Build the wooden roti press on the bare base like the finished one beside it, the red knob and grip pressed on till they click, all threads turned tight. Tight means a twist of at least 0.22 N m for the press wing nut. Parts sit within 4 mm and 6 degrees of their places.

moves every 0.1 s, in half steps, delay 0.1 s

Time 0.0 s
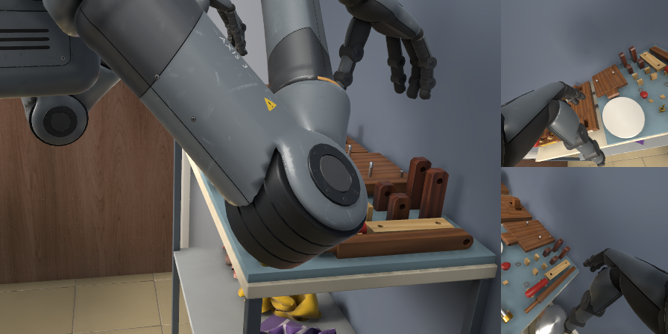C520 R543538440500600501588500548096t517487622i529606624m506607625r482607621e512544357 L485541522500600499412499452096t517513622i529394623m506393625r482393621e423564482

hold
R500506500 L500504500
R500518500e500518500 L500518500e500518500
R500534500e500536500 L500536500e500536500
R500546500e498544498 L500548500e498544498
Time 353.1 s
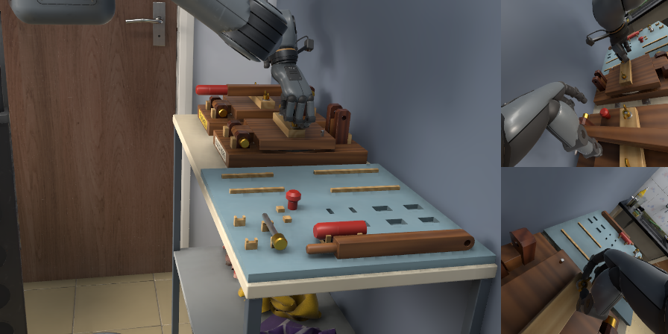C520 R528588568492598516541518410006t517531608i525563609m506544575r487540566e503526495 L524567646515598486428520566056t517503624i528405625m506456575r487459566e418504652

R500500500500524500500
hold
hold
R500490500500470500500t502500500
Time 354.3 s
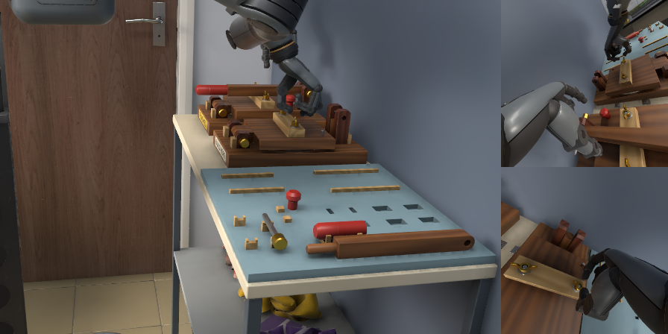C520 R528583567482598498598518507007t517530607i525563609m506544575r487540566e510513478 L524567646515598486428520566056t517503624i528405625m506456575r487459566e418504652

R503500504500384500500e507454456
R503500504500384500500
R503500504500386502500
R503498506500394502500e514442510
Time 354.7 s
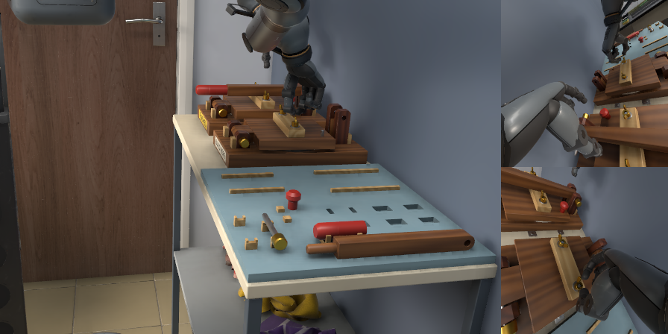C520 R529583567490598485558518580007t517530607i525563609m506544575r487540566e512504469 L524567646515598486428520566056t517503624i528405625m506456575r487459566e418504652

R501498506500404502500e517430532
R501498506500410502500e516430548
R501500506500416500500
R501500506500420500500
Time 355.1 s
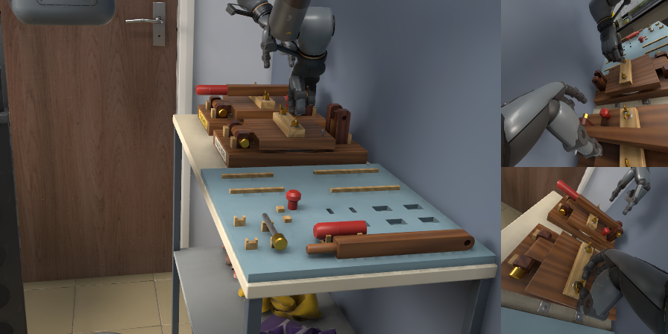C520 R529583568502598482491518598007t517530607i525563609m506544575r487540566e515490474 L524567646515598486428520566056t517503624i528405625m506456575r487459566e418504652

R496504503498412502500
R496510501498402500500e500534551
R496516503500420500500e497530547
R497520505500456500500e497522533
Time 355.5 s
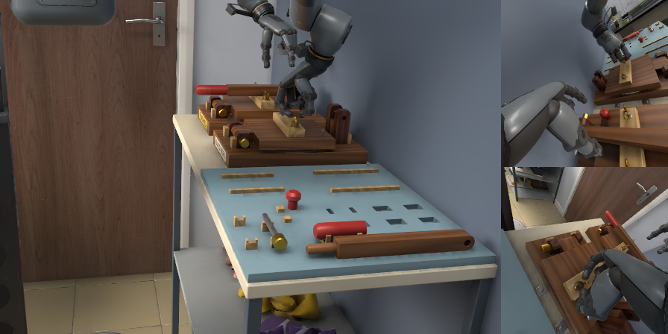C520 R529585568512598488433518572007t517530607i525563609m506544575r487540566e516494483 L524566646515598486428520566056t517503624i528405625m506456575r487459566e418504652

R500520500500504500500
R504514497500546500500
R505504495500570500500
R503500495502578500500e503470467
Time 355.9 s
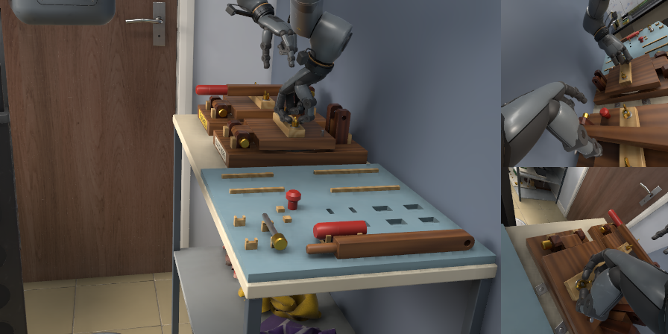C520 R530589569511598486442518579007t517530607i525563609m506544575r487540566e515497484 L524567646515598486428520566056t517503624i528405625m506456575r487459566e418504652

R502500498502578500500
R500500500502576500500
R502500500502576500500i500499500
R502498498502576500500
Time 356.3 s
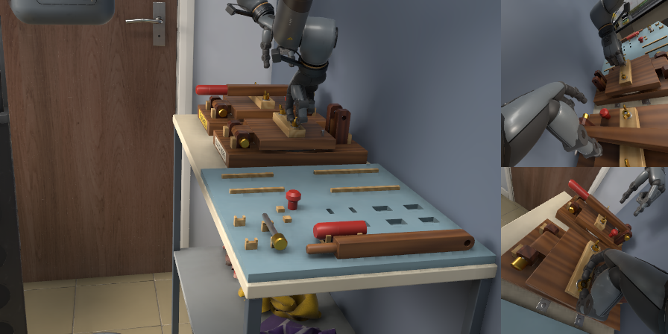C520 R529588568501598482494518598007t517530607i525563609m506544575r487540566e516491478 L524567646515598486428520566056t517503624i528405625m506456575r487459566e418504652

R499500496502568500500
R500500498502558500500
R500500498500550500500t501501500
R500500498500544500500
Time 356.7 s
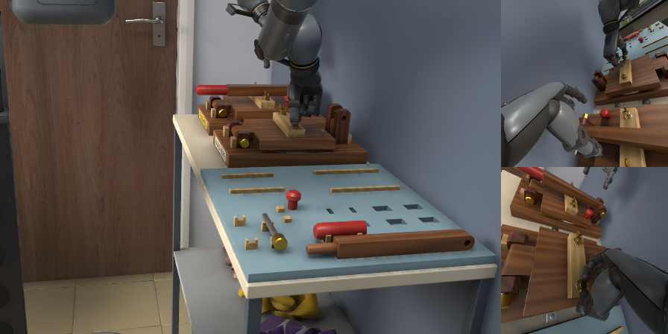C520 R529588567493598484540518590007t517529608i525563609m506544575r487540566e515495473 L524567646515598486428520566056t517503624i528405625m506456575r487459566e418504652

R500500498502542500500
R500498498502542500500
R500500498500542500500
R500500500500542500500
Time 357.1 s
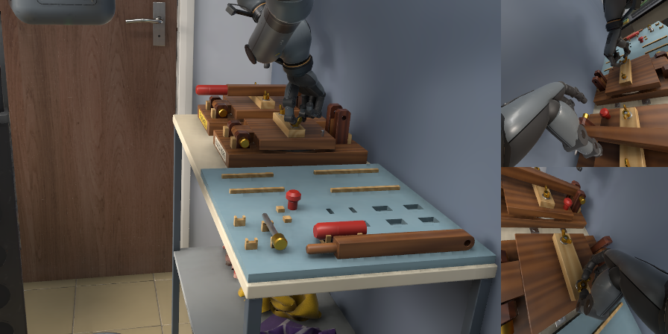C520 R529588567488598487566517573007t517529608i525563609m506544575r487540566e513500471 L524567646515598486428520566056t517503624i528405625m506456575r487459566e418504652

R498500500500542500500t502502500e500512510
R498500498500542500500
R498500498500540500500t502502499
R498500498500540500500i500499499
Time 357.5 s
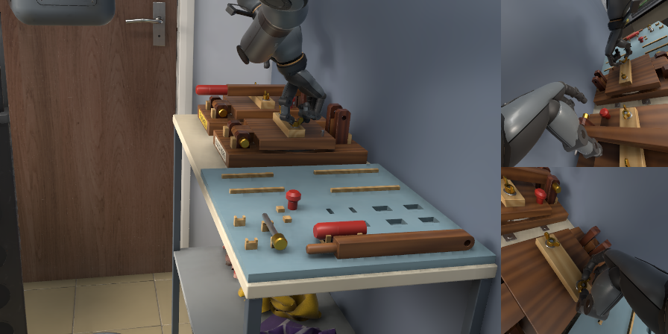C520 R529588567485598491586518549007t517530608i525563609m506544575r487540566e513503473 L524567646515598486428520566056t517503624i528405625m506456575r487459566e418504652

R498500500500542500500
R500500500500542500500
R500500500500542500500t503502499
R498498500500542498500e498512523
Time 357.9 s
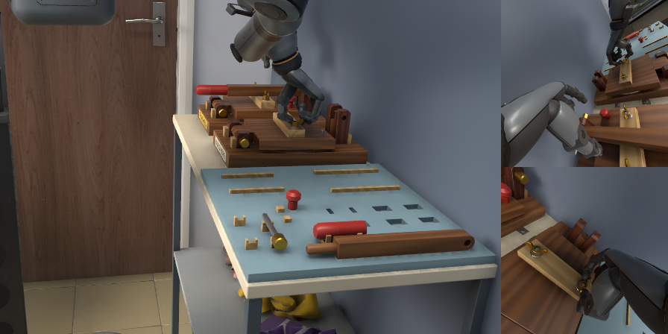C520 R529588567482598497596518521007t516529608i525563609m506544575r487540566e512507475 L524566646515598486428520566056t517503624i528405625m506456575r487459566e418504652

R498498500500542500500
R498500500500542500500i500498499
R498500500500542500500t505503499
R498498500498542500500e498510527
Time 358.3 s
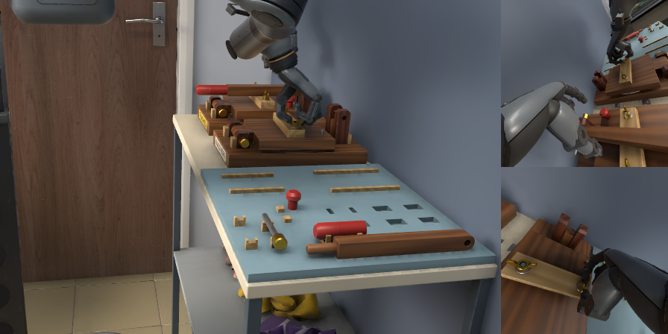C520 R528588567482598502598518490007t515530608i525563609m506544575r487540566e511511479 L524567646515598486428520566056t517503624i528405625m506456575r487459566e418504652

R498498502498544500500t506503499
R500498502500544500500t507503499
R498498502500542500500t508503499
R498498502500542500500i500497499
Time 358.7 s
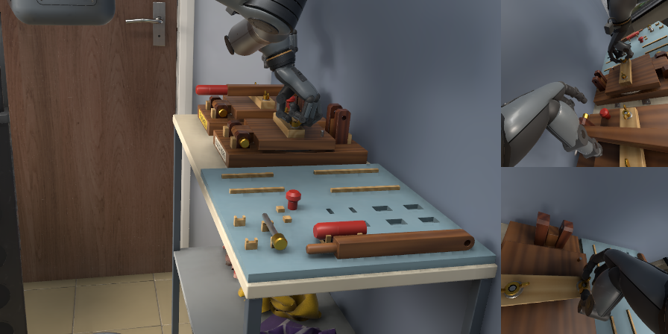C520 R528588567484598508590518460007t514530607i525563609m506544575r487540566e511514484 L524567646515598486428520566056t517503624i528405625m506456575r487459566e418504652

R498500502500544500500t509503499
R498500502498544500500t510503499
R498498502498544502500e493510530
R499498504500544502500t511503499
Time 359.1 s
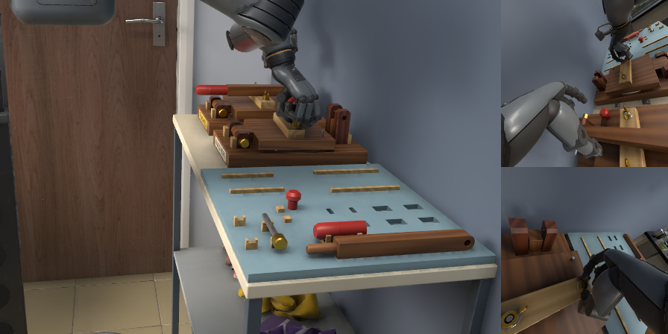C520 R528588567487598512574517435007t514530608i525563609m506544575r487540566e509518489 L524566646515598486428520566056t517503624i528405625m506456575r487459566e418504652

R499500504500546500500i500496499
R499500504500546500500t512504498
R499500504498546502500t513504498
R497500505498546502500
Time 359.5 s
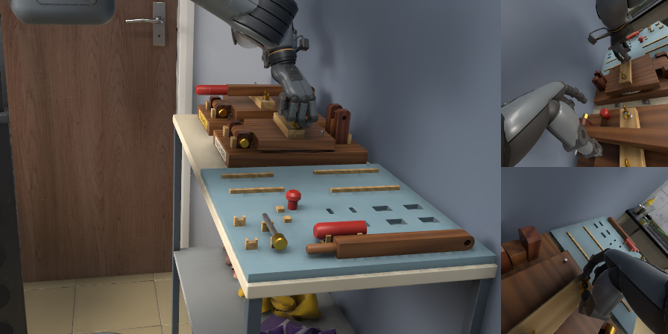C520 R528588567492598516551518416007t513530608i525563609m506544575r487540566e507520493 L524566645515598486428520566056t517503624i528405625m506456575r487459566e418504652

R497500505500546502500t514504498e492508526
R497500505501546504500
R497500505501538504500
R497500507500522502500t515504498i500495499
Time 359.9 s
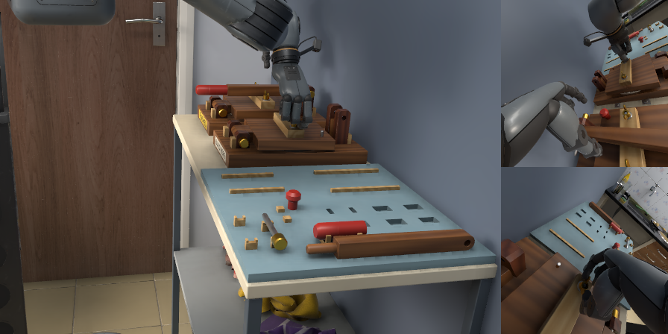C520 R528588567496598517524518404007t511530607i525563609m506544575r487540566e505523497 L524567645515598486428520566056t517503624i528405625m506456575r487459566e418504652

hold
Ri500495498
Rt516504497
R497500507501494504500t516505497
R497500507500472502500
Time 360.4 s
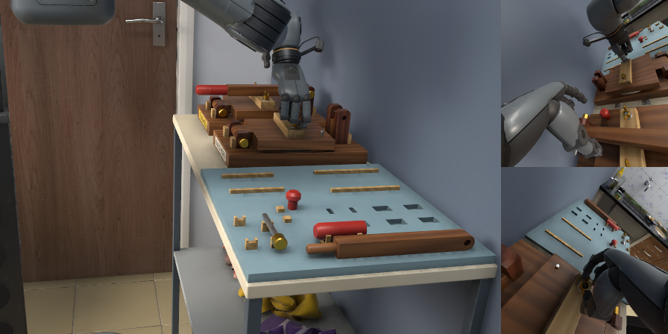C520 R528588567498598517520517404006t510530607i525563609m506544575r487540566e504523498 L524566645515598486428520566056t517503624i528405625m506456575r487459566e418504652

R499500504500456502500
R501498504500450502500i499494498
R501498506500462502500t513498498i500500499
R501496506500482502500t511496498i500502498
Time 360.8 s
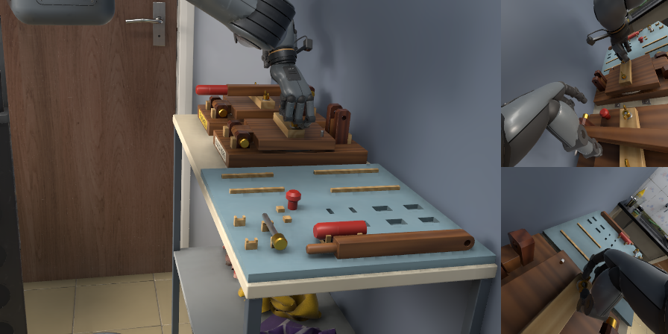C520 R528588567493598516549517414007t517530607i525564609m506544575r487540566e506521494 L524566646515598486428520566056t517503624i528405625m506456575r487459566e418504652

Rt510495499i500503499
Rt509495499i500504499
R500496502502502500500t508496500i500503500
R502498500t502498500i500502500
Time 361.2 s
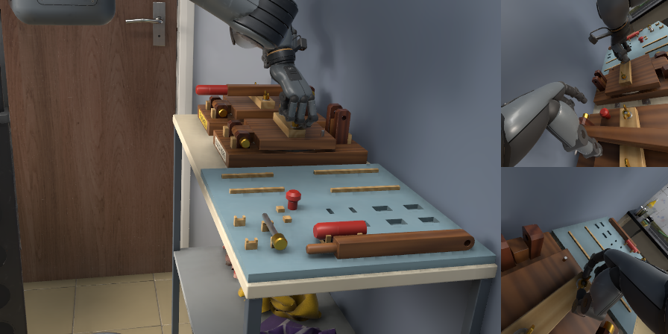C520 R527588568491598515556518419014t525525607i526567608m506544575r487540566e507521493 L524567646515598486428520566056t517503624i528405625m506456575r487459566e418504652

Rt495499501
Rt492500501i500501501
Rt491500501
Rt495500501
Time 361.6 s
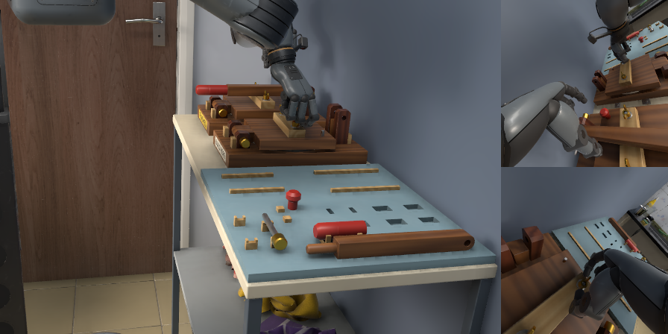C520 R528588568491598516555518419017t523523607i526569608m506544575r487540566e507521493 L524567646515598486428520566056t517503624i528405625m506456575r487459566e418504652

R500492500t497500500
R500480500t499500500e506488499
R498468490e510484488
R498466474e510486472
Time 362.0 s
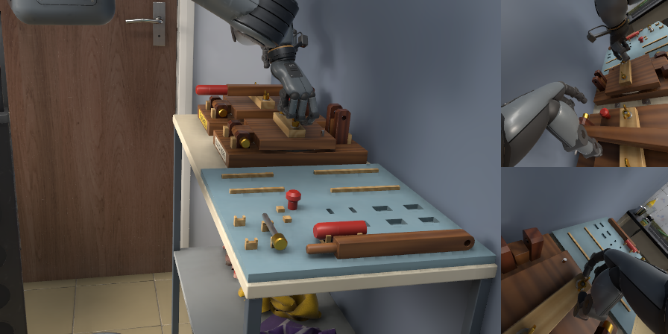C520 R528586568491598516555518419017t518523607i526569609m506544575r487540566e507520493 L524567646515598486428520566056t517503624i528405625m506456575r487459566e418504652

R499470466
R499482466
R498492474
R500496488
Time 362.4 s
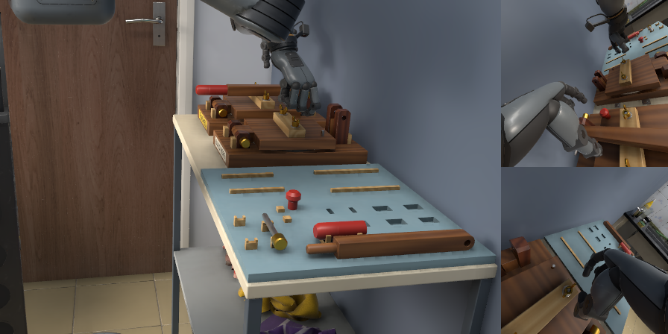C520 R527579562491598516555518419017t518523607i526569609m506544575r487540566e509517486 L524567646515598486428520566056t517503624i528405625m506456575r487459566e418504652

hold
hold
hold
Rt500500501i500501502m500500501
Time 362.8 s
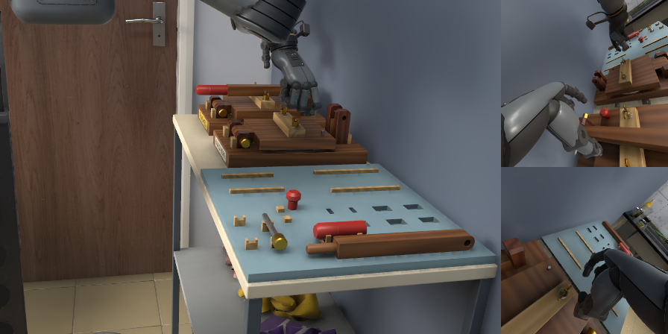C520 R527579560491598516555518419017t518523607i526569609m506544575r487540566e509517484 L524567646515598486428520566056t517503624i528405625m506456575r487459566e418504652

Rt499494508i501508510m500501512
Rt499482515i502522516m500515535
Rt500472514i502530512m500538546
Rt500471507i502524505m500558537
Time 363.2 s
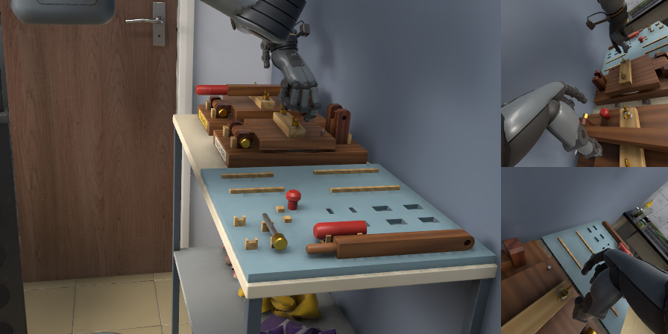C520 R527579560491598516555518419038t516513619i527585623m506549599r487540566e509517485 L524567646515598486428520566056t517503624i528405625m506456575r487459566e418504652

Rt501480500m500545516
Ri501506499m500528502
Rt500497499m500512499
hold
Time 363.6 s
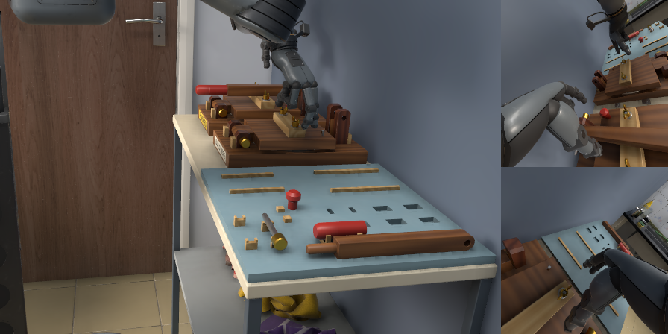C520 R527579560491598516555518419096t517488622i529604624m506602625r487540566e509517485 L524567646515598486428520566056t517503624i528405625m506456575r487459566e418504652

hold
hold
hold
R497502484500488498500t500511502i500495501m500495500
R499506466500474498500t500516502i499490501m500490500
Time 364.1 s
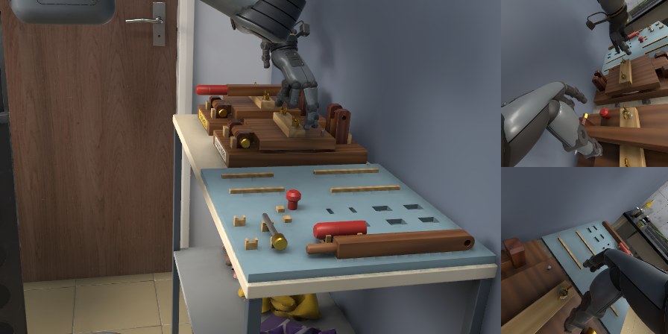C520 R527579560491598516556518419096t517488622i529604624m506607625r487540566e509517485 L524567646515598486428520566056t517503624i528405625m506456575r487459566e418504652

R499510443499460496500t500516501i499490500m500489500
R496514428499448494500t500511500i499492499m500489500
R496516414499438492500t500510500i499493499m500489500e492456388
R495518406499430492500t500513500i499490500m500488500
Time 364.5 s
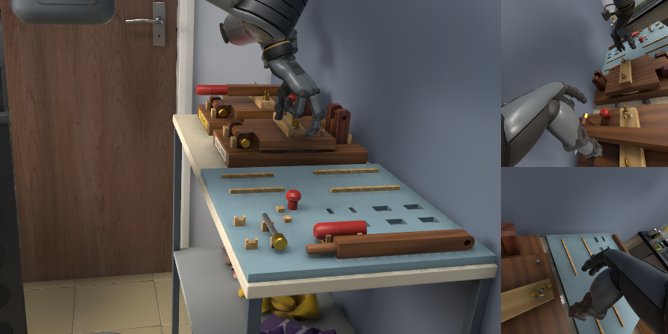C520 R527581547490599512580515442070t517506624i528591625m506593625r487540566e509514470 L524567646515598486428520566056t517503624i528405625m506456575r487459566e418504652

R495518404499428492500t500508500i499489500m500488500
R495520404497428492500i499489500m500488500
R495518404497428492500t500502500i499491500m500495500
R494518402499430494500m500494500
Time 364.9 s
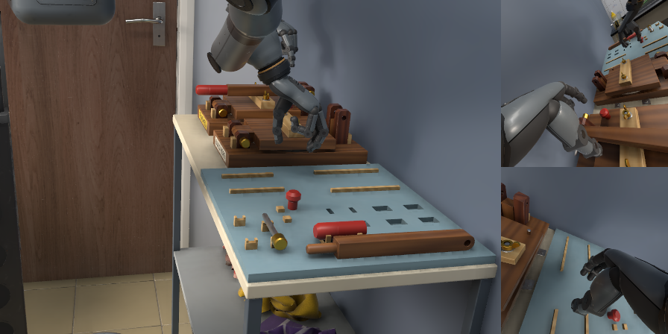C520 R525585526492599506599509492047t517515624i526579625m506579625r487540566e502502444 L524567646515598486428520566056t517503624i528405625m506456575r487459566e418504652

R494518402499430494500t500503500
R495518404499430492500t500503500
R496516412501434492500t500502499i500498499m500499499
R497516419501440494500t500506499i500496499m500497499r500500499
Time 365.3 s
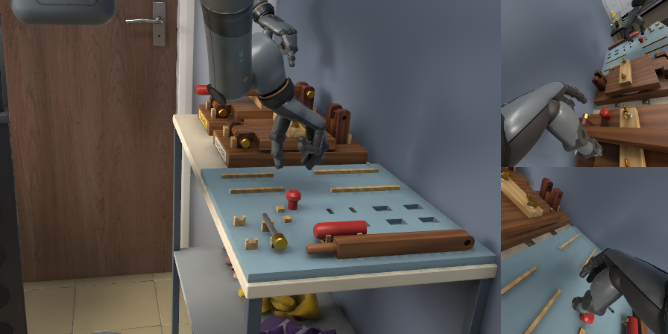C520 R524589506496600501590503544040t517518624i526574625m506575625r487540566e487487426 L524566646515598486428520566056t517503624i528405625m506456575r487459566e418504652

R498512438499454496500t500501500i500500499m500499500r500500501
R499508456500468498500i500501500
R500506478500484500500r500500501
R501504492i500501501m500501500
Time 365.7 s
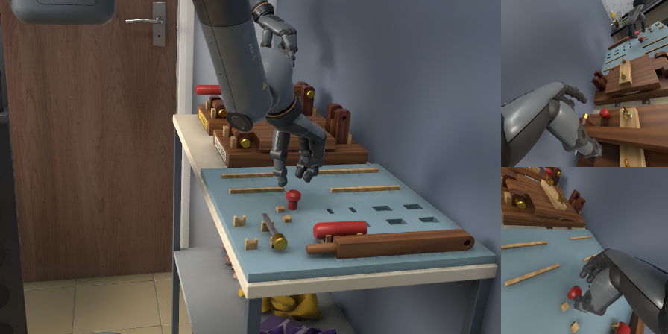C520 R523591494499600500572501570037t517520624i526573624m506573625r487540567e479480421 L524567646515598486428520566056t517503624i528405625m506456575r487459566e418504652

R502500500
hold
hold
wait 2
R500512502
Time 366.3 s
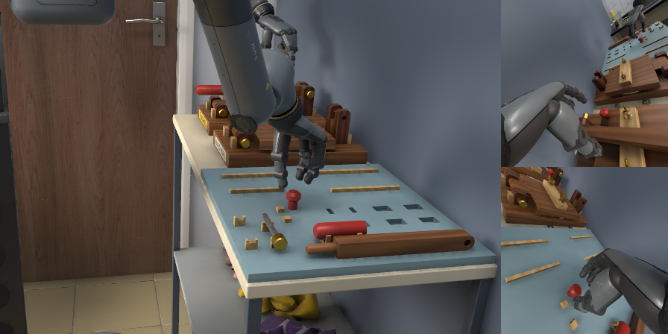C520 R523591493498600501572501570038t517519624i526574625m506574625r487540567e478480421 L524567646515598486428520566056t517503624i528405625m506456575r487459566e418504652

R503524504
R503528504
R502526502t500503500i500496500m500497500
R500520500t500505500i499494500m500495500
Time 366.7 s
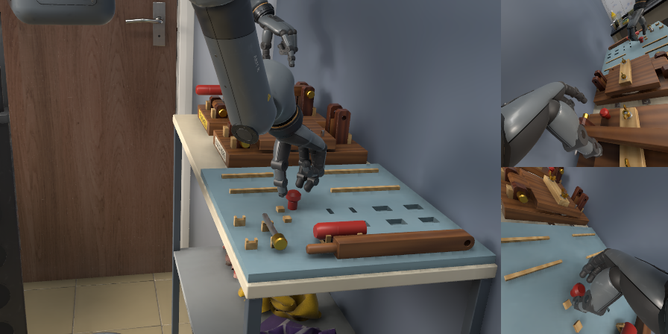C520 R523596494498600501572501570038t517519624i526574625m506574625r487540567e480483421 L524567646515598486428520566056t517503624i528405625m506456575r487459566e418504652

R498514500t500505500i499494500m500495500
Rt500505500i499494500m500495500
Rt500504500i499494500m500495500
Rt500504500i499494500m500495500
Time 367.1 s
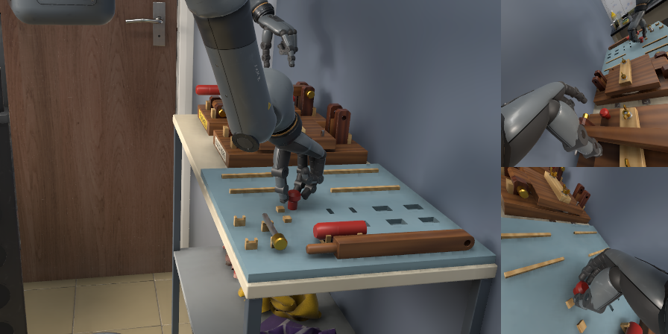C520 R523599494498600501572501570026t517525624i525566625m506568625r487540567e480486421 L524567646515598486428520566056t517503624i528405625m506456575r487459566e418504652

Rt500504500i499493500m500495500
Rt500499500i500499499m500497500
Rt501512497i499493498m500495498r500500498
Rt502525492i499488495m500491495r500500497
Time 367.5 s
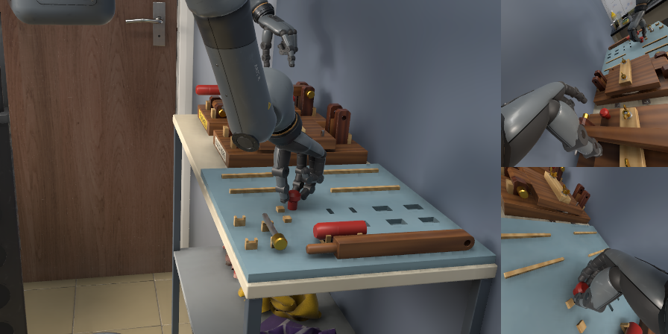C520 R523599494498600501572501570022t517525624i525563625m506564625r487540567e480486421 L524567646515598486428520566056t517503624i528405625m506456575r487459566e418504652

Rt504534487i499483494m500487493
Rr500500497
Ri499483494m500486494r500500497
R500498500r500500497
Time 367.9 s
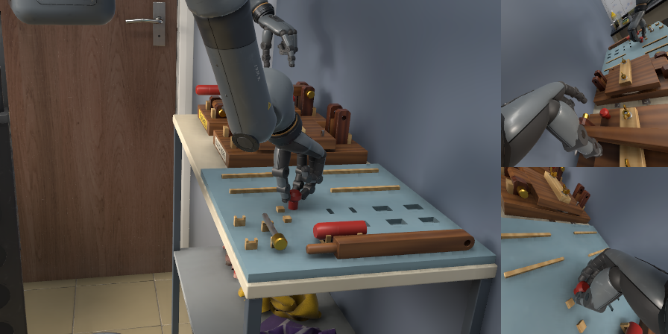C520 R523599494498600501572501570018t516528623i525562625m506564624r487541564e480486421 L524567646515598486428520566056t517503624i528405625m506456575r487459566e418504652

R503484508500498500500t504528490i499484495m500487495r500500497
R505470521500496500500t503522493i499487496m500490496r500500497
R514468550500490500500e528486522
R521472582500484500500r500501497
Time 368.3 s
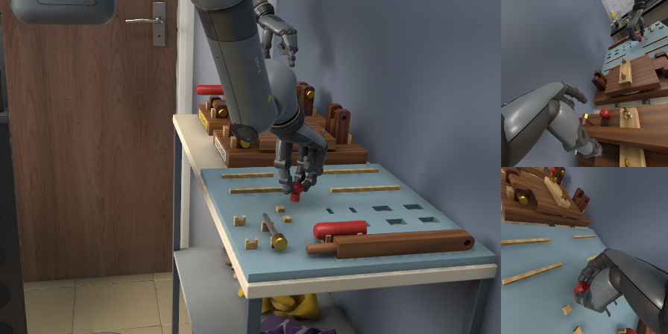C520 R524595497498600501570501571019t516528623i525562625m506564624r487541560e481484422 L524566645515598486428520566056t517503624i528405625m506456575r487459566e418504652

R529472607500480500500t504524492i499486495m500489495
R531470617498478500500
R533466618498476500500t504526491m500488495r500501499
R534464620500476500500t504529490i499484494m500487495
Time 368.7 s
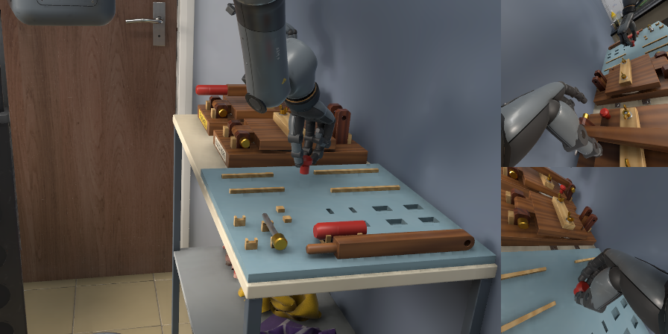C520 R530589520497600500558501581019t517528623i525562625m506564624r487542557e493484432 L524567646515598486428520566056t517503624i528405625m506456575r487459566e418504652

R534464620500476498500t504531488i499482493m500485494r500501499e566476593
R532466620500476498500e562464607
R534464620502478500500
R534464620502478500500
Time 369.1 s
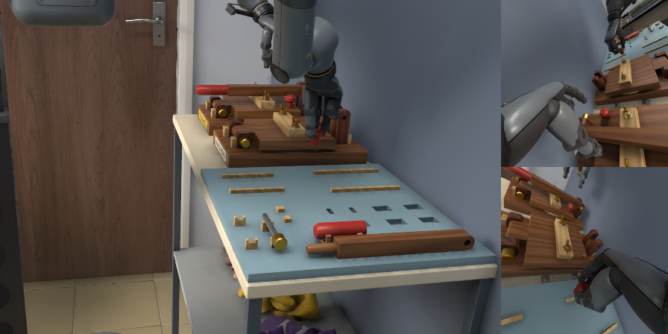C520 R537582545498600499542502591018t516528623i525562625m506564624r486543556e508479452 L524566646515598486428520566056t517503624i528405625m506456575r487459566e417504652

R530474611500478500500
R526482597500482498500
R516506562502488498500
R506528525
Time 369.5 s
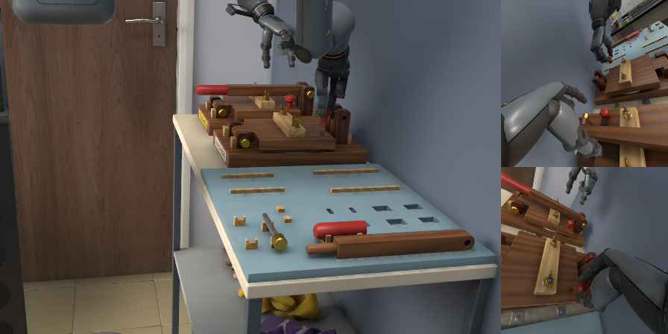C520 R543578568498600499528502596018t516528623i525562625m506564624r486543556e515470479 L524567646515598486428520566056t517503624i528405625m506456575r487459566e418504652

R500524502
hold
R500500498500500500500
hold
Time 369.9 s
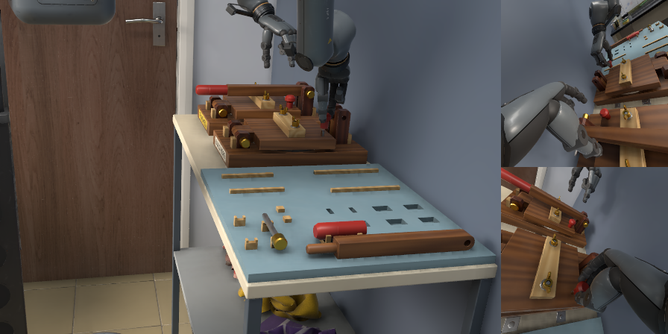C520 R544582569498600500527501596018t516528623i525562625m506564624r486543556e515475483 L524566645515598486428520566056t517503624i528405625m506456575r487459566e418504652

hold
hold
hold
hold
